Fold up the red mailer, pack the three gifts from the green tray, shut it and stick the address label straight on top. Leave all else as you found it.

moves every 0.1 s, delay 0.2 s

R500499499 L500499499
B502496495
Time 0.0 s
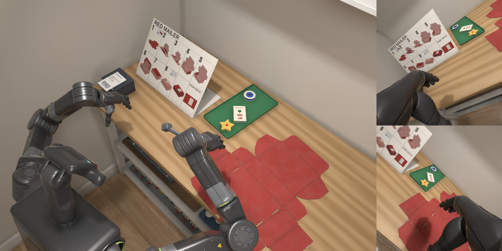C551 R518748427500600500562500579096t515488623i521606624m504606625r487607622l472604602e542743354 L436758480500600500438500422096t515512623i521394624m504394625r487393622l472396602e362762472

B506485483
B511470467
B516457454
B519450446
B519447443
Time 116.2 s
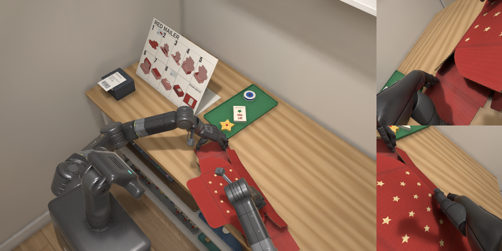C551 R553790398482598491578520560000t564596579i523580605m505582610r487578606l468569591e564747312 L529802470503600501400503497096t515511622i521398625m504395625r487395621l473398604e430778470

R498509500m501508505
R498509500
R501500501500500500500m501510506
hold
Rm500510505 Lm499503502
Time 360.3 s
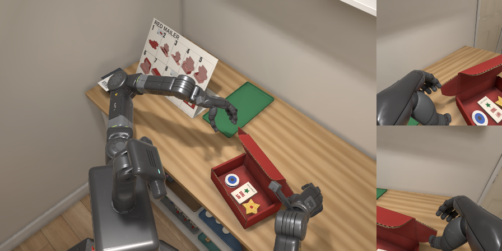C551 R592746387494585552588479544044t514517625i521576625m504576625r488577622l473579609e550738281 L541748462531587462411512456060t515490624i521416626m504416626r487416621l473414609e441742504

R503500501500497505500 L521500500
R501499500500498502500 L512500498
L503500498
hold
L499499499
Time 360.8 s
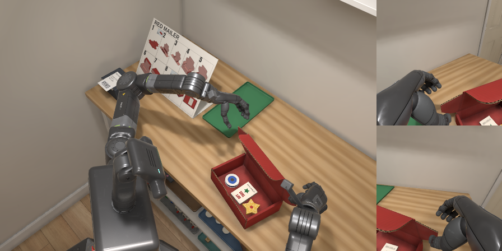C551 R593747388484584551586487549044t514517625i521576625m504576625r488577622l473579609e551738283 L551746463535584459413513453060t515490624i521416626m504416626r487416621l473414609e448743504

hold
R500500499 L501499499
R501500498 L502499499 B499500501
R503499498500501500500 L504499499 B497499503
R504498497 L505499498500501500500 B495498505
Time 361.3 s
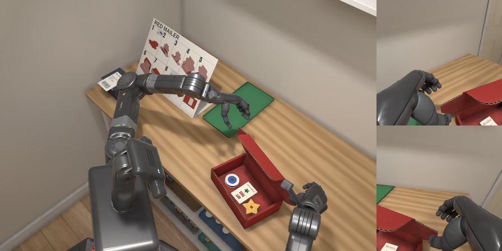C551 R593747388484584551586487549044t514517625i521576625m504576625r488577622l473579609e551738283 L552747463535584459413513452060t515490624i521416626m504416626r487416621l473414609e449743504

R504498496500501500500 L507498497 B494498506
R506499495500501500500 L510498497500502500500 B493497507
R509499495500502500500 L514499499 B492497508
R510499495500502500500 L516499498500502500500 B490496509
R510499494500502500500 L517498497500502499500 B489496510
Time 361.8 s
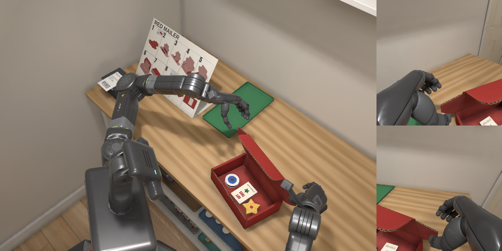C551 R593746388484585551586487549044t514517625i521576625m504576625r488577622l473579609e550738283 L551746463535584459413513452060t515490624i521416626m504416626r487416621l473414609e448743502

R511499493500503500500 L517498497500503499500 B488496512
R513499493500503500500 L520498497 B487496513
R514499493500503500500 L522499498500502500500 B487495514
R514499493500503500500 L523499497500503500500 B486494514
R515499492500503500500 L523499497500503500500e522499496 B485494515
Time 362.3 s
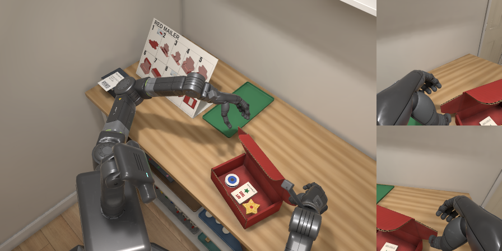C551 R593747388484585551587488549044t514517625i521576625m504576625r488577622l473579609e548738285 L551747463535584459413513452060t515490624i521416626m504416626r487416621l473414609e447745497

R515499492501503500500 L524498496500503499500 B484494515
R514498492501503499500 L523497497501503499500 B485494515
R515499492500504499500 L524499497501503500500 B485495515
R517499492500504500500 L526499498500503500500 B484495516
R516499493500503500500 L525499498500503500500 B484494516
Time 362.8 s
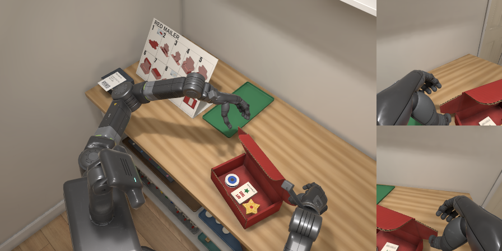C551 R593746387484584551586487549044t514517625i521576625m504576625r488577622l473579609e545739286 L551746463535584459413513453060t515490624i521416626m504416626r487416621l473414609e444745489

R514498493500503500500e501496502 L522498497500503499500 B485494515
R515499492500503500500 L523499496500503499500e522498493 B485494515
R515499492500503500500 L523499497500502500500 B486495514
R513498493500503499500 L521497498500502500500 B487495513
R512500494500503500500 L519500498500502500500 B487495512
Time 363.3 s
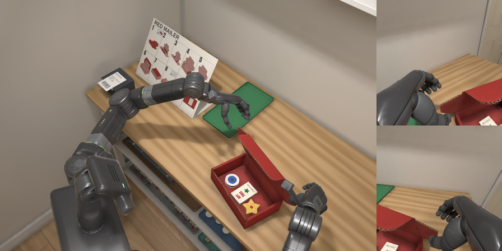C551 R593747388483584551586488549044t514517625i521576625m504576625r488577622l473579609e543737287 L551747463535584459413513453060t515490624i521416626m504416626r487416621l473414609e443745482

R512499495500503500500 L519499498500503499500 B488495512
R510498494 L517498497 B489496511
R510498495500502499500 L515498498501502499500 B490497510
R509499496500502500500 L513499499 B491497509
R506498497500502500500 L510499499500501500500 B493497507
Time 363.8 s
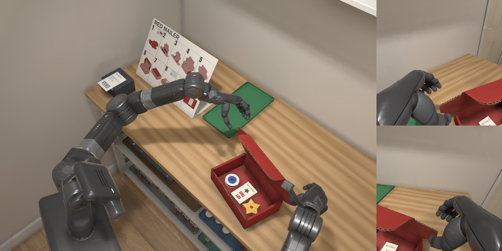C551 R594747387483584551586488549044t514517625i521576625m504576625r488577622l473579609e541737288 L552747463535584459413513452060t515490624i521416626m504416626r487416621l473414609e441744472

R505499497 L509500499500501500500 B494498506
R504499497 L507499499500501500500 B495498505
R502499498500501500500 L504498499
B499500501
hold
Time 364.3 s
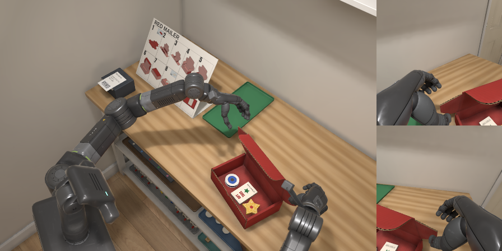C551 R593747387483585551586488549044t514517625i521576625m504576625r488577622l473579609e540737289 L551747463535584459413513452060t515490624i521416626m504416626r487416621l473414609e441743468

hold
hold
R499498499
hold
hold
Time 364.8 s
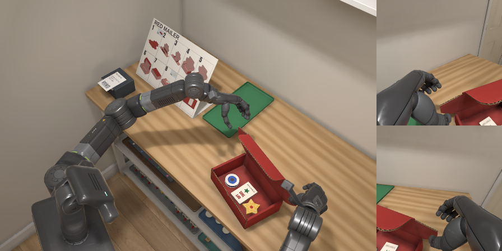C551 R593747387484585551587488548044t514517625i521576625m504576625r488577622l473579609e540737289 L551747463535584459413513452060t515490624i521416626m504416626r487416621l473414609e441743468

hold
R498503502t501507500i500495500m500494500r500494500l500495500 L501503498t500495500i500504500m500506500r500506500l500506500
R497508505t501511500i500489500m500489500r500489500l500490500 L502508496t500489500i500510500m500512500r500511500l500512500
R496511507t501509499i500496500m500498500r500494500l500494500 L504511494t500489500i500511500m500513500r500512500l500512500
R496511507t500502500m500499500l500500499 L504511494t500489500i500512500m500513500r500512500l500512500
R496511507t500502500i500497500m500497500r500497500l500498500 L504510494t500490500i500506500m500506500r500505500l500505500
R496511507t500510498i500493499m500495499l500496500 L503510494t500497500i500507500m500505500r500505500l500505500
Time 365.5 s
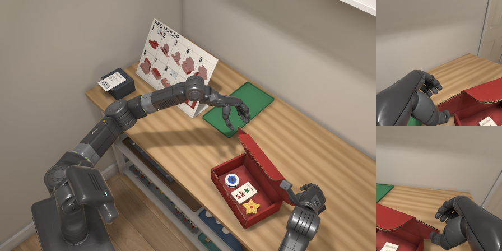C551 R593750389484585551587488548027t515526625i521568625m504569625r488569622l472571609e540738289 L553750462535584459413513452042t515482625i521424626m504426626r487425621l472424609e441744468

R496510507t500502500i500499500m500498500r500498500l500498500 L503511495t500496500r500503500
R497509506501500500500t500503499i500499500m500499500r500499500l500498500 L503510496t501497499i500504499m500503499
R498506503t501511497i499494499m500496499 L502506497t501489497i500506498m500504498
Rt500498500i500499500m500498500 Lt500498500i500501500m500500499
R499498499t500503500i500498500 Lm500499500
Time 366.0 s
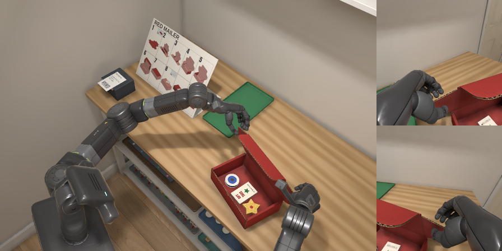C551 R592756393483584551587488548021t515531624i521567625m504567625r488566622l472569609e540742291 L555756459535584459413513452023t515472624i521435625m504435626r487434621l472432609e443748467

Rt499492502i500503501
hold
hold
hold
Rt500499500
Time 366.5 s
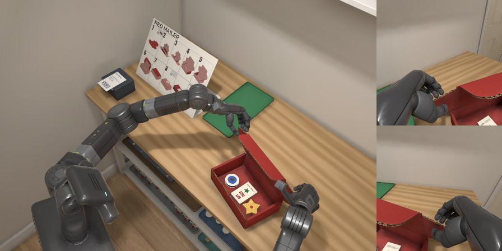C551 R592756394483584552587487548020t515529624i521565625m504565625r488566622l472568609e540742291 L555756459535584459413513452021t515471624i521435626m504435625r487434621l472432609e443748467

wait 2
Rt500505500i500495500m500495500r500494500l500495500 Lt500495500i500506500m500504500r500505500l500505500
Rt500504500
Rt500504500i500494500m500495500r500494500l500495500 Lt500495500i500506500m500505500l500505500
Rt500504500i500494500m500495500r500494500l500495500 Lt500495500i500506500m500505500r500505500l500505500
Ri500494500m500495500r500494500l500495500 Lt500495500i500506500m500505500r500505500l500505500
Rt500504500i500494500m500495500r500494500l500495500 Lt500495500i500507500m500505500r500505500l500505500
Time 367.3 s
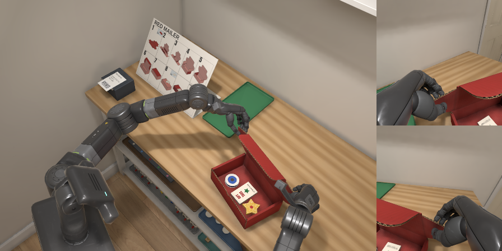C551 R592756394483584552587487548012t515533624i521560626m504560625r488560622l472563609e540742291 L555756459535584459413513452012t515467625i521441626m504439625r487438621l472437609e443748467

Rt500504500i500494500m500495500r500494500l500495500 Lt500495500i500506499m500505500r500505500l500505500
Rt500504500m500495500l500495500 Lt500495500i500502499m500505500r500505500l500505500
Rt500505498i500496498m500499499r500495499l501493500 Lt500499500m500505500r500505500l501504500
Rt502517493i499490495m500497497 Lt501487495i500510497m500502499r500507500l501507500
Rt504529486i499485492m500495496r501495498 Lt503475489i499517494m500505497r501503499
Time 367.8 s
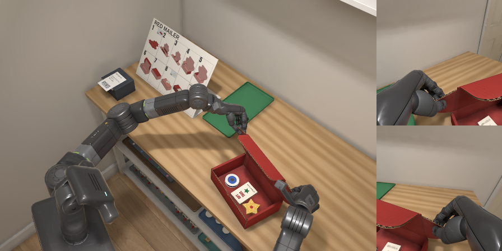C551 R592756393484584552587487548001t515536625i521553626m504553625r488552622l472556609e540742291 L555756459535584459413513452001t515462625i521447626m504446625r487446622l472444609e443748467

R499498500t504532484i499483491m500493496r501495498 Lt504465482i498522491m501507495r501505498
Rt504530485i498483492l500499500 Li497521490r501505497
Rm501494497r501495497 Li496522490m501507496r500504498
Lr501504498
hold
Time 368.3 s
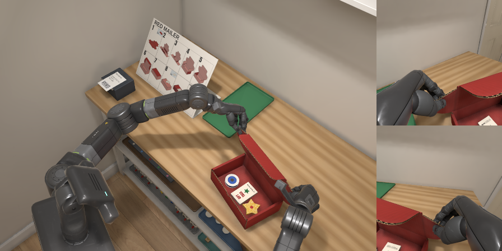C551 R592756394484584551587487548000t516539623i522551625m503551624r488550622l473550609e540742291 L555756459535584459413513452000t515460624i521448626m505448624r487449622l473451609e443748467

hold
hold
R497499499500507501500 L499499498499493500500
R496500499501513501500 L498500497498486499500
R495500499501517501500 L496501496498482500500
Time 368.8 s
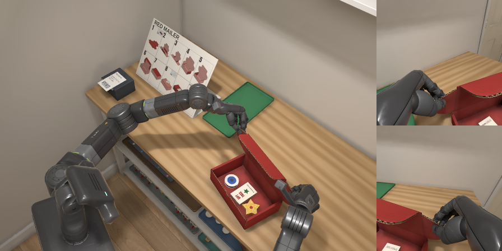C551 R592756394484584552587488548000t516539623i524551625m505551624r488551621l473550609e540742291 L555756459535584459414513451000t515460624i522448626m505448624r488449622l473451609e442748467

R494500499502519502500 L495501495497481500500
R493500500502520503500e500493501 L495501495497481500500
R492500500501519503500 L496501494497481500500e503497499
R491499500501518503500i495483491 L496501494497481501500
R492499500501517503500 L496501493496483501500
